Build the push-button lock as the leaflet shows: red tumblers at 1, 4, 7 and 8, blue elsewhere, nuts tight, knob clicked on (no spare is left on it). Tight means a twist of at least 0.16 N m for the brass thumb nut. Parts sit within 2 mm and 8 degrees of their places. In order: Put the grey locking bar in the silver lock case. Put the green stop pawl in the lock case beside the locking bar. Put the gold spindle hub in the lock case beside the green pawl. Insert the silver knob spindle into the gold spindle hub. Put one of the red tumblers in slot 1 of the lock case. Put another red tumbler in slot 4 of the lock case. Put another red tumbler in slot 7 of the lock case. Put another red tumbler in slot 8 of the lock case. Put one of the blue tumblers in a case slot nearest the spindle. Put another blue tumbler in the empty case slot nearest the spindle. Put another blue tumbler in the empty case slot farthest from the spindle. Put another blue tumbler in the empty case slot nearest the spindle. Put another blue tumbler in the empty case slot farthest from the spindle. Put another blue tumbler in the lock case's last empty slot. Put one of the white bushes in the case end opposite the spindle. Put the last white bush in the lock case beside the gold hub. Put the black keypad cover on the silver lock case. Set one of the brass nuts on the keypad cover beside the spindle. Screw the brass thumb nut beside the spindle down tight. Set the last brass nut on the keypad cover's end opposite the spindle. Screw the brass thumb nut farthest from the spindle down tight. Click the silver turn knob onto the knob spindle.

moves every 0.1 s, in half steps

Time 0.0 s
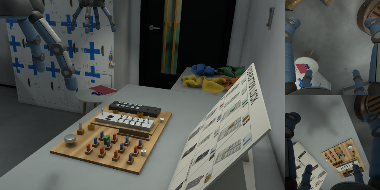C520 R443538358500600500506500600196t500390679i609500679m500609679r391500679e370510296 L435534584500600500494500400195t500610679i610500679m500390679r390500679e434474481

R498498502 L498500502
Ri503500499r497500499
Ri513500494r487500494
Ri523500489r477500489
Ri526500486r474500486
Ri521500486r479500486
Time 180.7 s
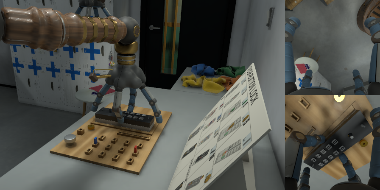C520 R489592443499600501531499595059t500461679i624500673m500540679r376500673e425512360 L435534584500600500494500400195t500610679i610500679m500390679r390500679e434474481

R481460492502490500500t500499500i515500490r484500490e499484486
R456458484502474500500i512500491r487500491e490482464
R445466478502452498500i511500491r490500492e486484455
R447480480503428496500r494500495e485488459
R452492483503416496500i504500496e486496467
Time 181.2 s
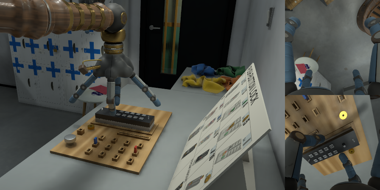C520 R479583439501600503496497600061t500460679i644500660m500540679r356500659e422507349 L435534584500600500494500400195t500610679i610500679m500390679r390500679e434474481

R456498484500412498500i502500498e485496469
R456502484501412496500e487494471
R456504484501412496500
R450514483499426496500
R445532480499448496500
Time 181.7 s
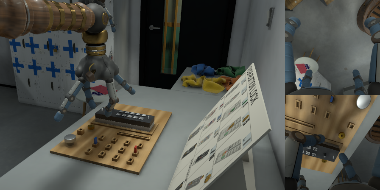C520 R467585434503600504425499566061t500460679i645500658m500540679r354500658e417506339 L435534584500600500494500400195t500610679i610500679m500390679r390500679e434474481

R452542483500470498500
R473540491e491520492
R491528496
hold
R498500502500500500500
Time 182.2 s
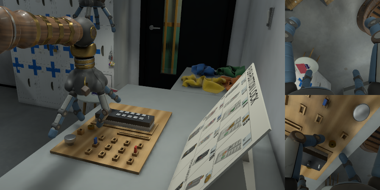C520 R460594432503600505417500555061t500460679i645500658m500540679r354500658e414510335 L435534584500600500494500400195t500610679i610500679m500390679r390500679e434475481

hold
hold
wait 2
R500500502
hold
hold
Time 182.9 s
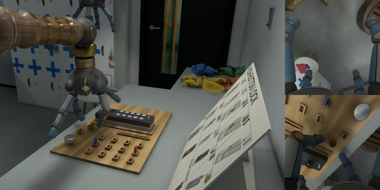C520 R461594432503600505417500555061t500460679i645500658m500540679r354500658e414510336 L435534584500600500494500400195t500610679i610500679m500390679r390500679e434474481

hold
Rt500505500m500493499
Rt500511500m500487499
Rt500512500m500487500
Rt500503500m500498500
Rt500506497i498500502m500491496r501500501
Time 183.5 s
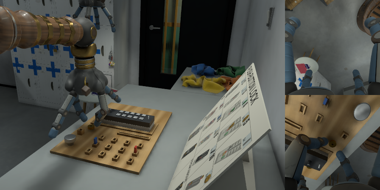C520 R461594432503600505417500555039t500470679i645500658m500529679r354500658e414510336 L435534584500600500494500400195t500610679i610500679m500390679r390500679e434474481

Rt500502500i501500500m500497500r500500499
Rt500502499i500501500m500496498r500500499
Rt500508496i496500503m500488494r502500502
Rt500516492i493500506m500476487r504500503
Rt500516492i493500506m500477487r506500505
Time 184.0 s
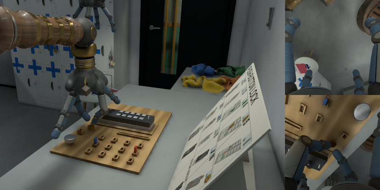C520 R461594432503600505417500555005t500485672i637500665m500509669r360500663e414510336 L435534584500600500494500400195t500610679i610500679m500390679r390500679e434474481

Ri494500504m500486492r508500506
Rt500487508i510500492m500518511r493500494
R498504500t500487508i509500493m500521512r492500493
R498514500t500490506m500518510r491500492
R498520500t500497502i505500496r496500496
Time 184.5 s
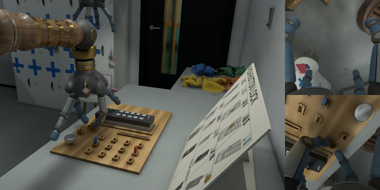C520 R460596432503600505417500555027t500476678i642500662m500523678r356500659e414511336 L435534584500600500494500400195t500610679i610500679m500390679r390500679e434474481

R498518500t500498502i505500495
R498512500t500499500i504500496
Ri504500496
hold
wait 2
Rt500505500i504500496m500496500
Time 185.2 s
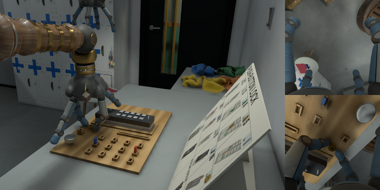C520 R461598432503600505417500555029t500475679i642500661m500524678r354500657e413513336 L435534584500600500494500400195t500610679i610500679m500390679r390500679e434474481

hold
Rt500505500m500496500
Rt500502499i503500497m500497499r501500501
Rt500503499i501500499m500496498r505500504
Ri499500501m500496498r506500505
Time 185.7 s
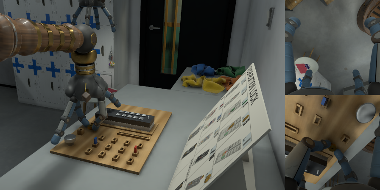C520 R461598432503600505417500555019t500481678i640500663m500519678r357500660e413513336 L435534584500600500494500400195t500610679i610500679m500390679r390500679e434474481

Ri499500501r506500505
Rt500502499i499500501r505500504
Rr506500504
Rr506500505
Ri499500501r505500504
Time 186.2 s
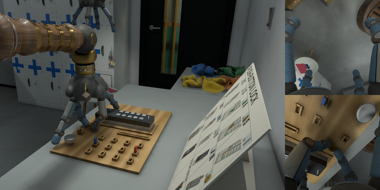C520 R461598432503600505417500555019t500481678i639500664m500519678r365500666e413513336 L435534584500600500494500400195t500610679i610500679m500390679r390500679e434474481

R498490500
R498476500
R499456504
R502434511e513464508
R511430528500510500500e522462524
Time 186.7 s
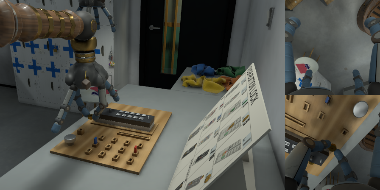C520 R461587434504600505417500556019t500481678i638500664m500519678r368500668e415508336 L435534584500600500494500400195t500610679i610500679m500390679r390500679e434474481

R519440552500530502500e533474551
R524462568500544502500e538490568
R524484568498544500500e535500572
R517500552500532500500e524508555
R507508528500516500500
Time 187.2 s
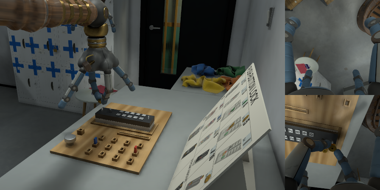C520 R467581449503600503440500580019t500481678i638500664m500519678r368500668e423504351 L436534584500600500494500400195t500610679i610500679m500390679r390500679e434474481

R501510508500504498500
hold
hold
hold
hold
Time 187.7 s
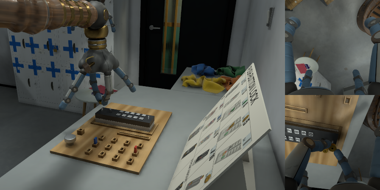C520 R467582450504600503441500580019t500481678i638500664m500519678r368500668e423505352 L435534584500600500494500400195t500610679i610500679m500390679r390500679e434474481

R500506498
R500514498
R498514500
R498508500
hold
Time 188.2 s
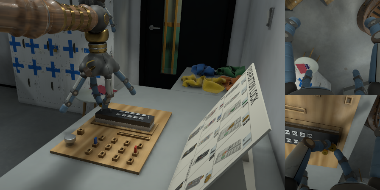C520 R468585450504600503440500580019t500481678i638500664m500519678r368500668e423507352 L435534584500600500494500400195t500610679i610500679m500390679r390500679e434474481

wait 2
R498500500
R496500499498500500500
R496502501
R498506502498500500500
R498512500
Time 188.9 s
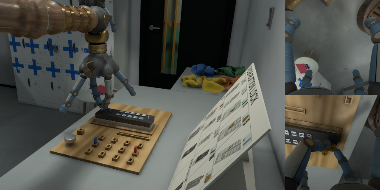C520 R467586450504600502441501580019t500481678i638500664m500519678r368500668e423507353 L435534584500600500494500400195t500610679i610500679m500390679r390500679e434474481

R498512500500504500500
R498508500500522500500
R498502500500544500500e501508506
R498500500500562500500
R498500500500574500500
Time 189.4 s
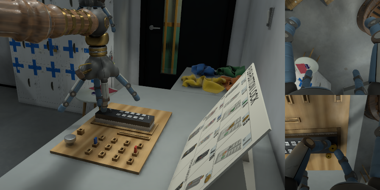C520 R468588450504600500467501595019t500481678i638500664m501519678r368500668e423510354 L435534584500600500494500400195t500610679i610500679m500390679r390500679e434474481

R498498500500578500500t500503499m499498500e502512511
R498500502500578500500
R498500502500580500500
R498500500500580500500
R498498500500578500500e500514510
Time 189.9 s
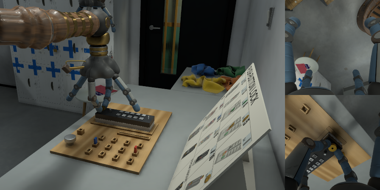C520 R468588450503600497541501591019t500481679i638500664m500519679r368500668e423515356 L435534584500600500494500400195t500610679i610500679m500390679r390500679e434474481

R498500502500578500500
R498500500498580500500
R498500500500578500500e500520512
R498500502500566500500
R498498500500552500500
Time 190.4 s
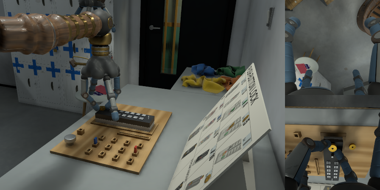C520 R467589450500600496591501541019t500481679i638500664m500519679r368500668e423519359 L435534584500600500494500400195t500610679i610500679m500390679r390500679e434475481

R498498500500530500500
hold
hold
R498492500504500499500
R498486502508500499500t500502499m498498499
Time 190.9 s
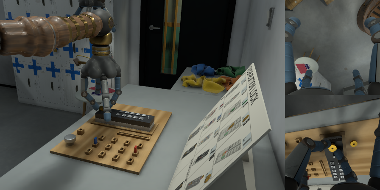C520 R467588450500600497596501528019t500481679i638500664m500520679r368500668e422520358 L435534584500600500494500400195t500610679i610500679m500390679r390500679e434474481

R498482502508500499500m499498499r499500499
R498482500504496501500i501500499m500497498
R498490498500472500500r498500499e504486501
R498496500500446500500r498500499e506480501
R498498500500426500500t500503501i508500493m501498502r488500490
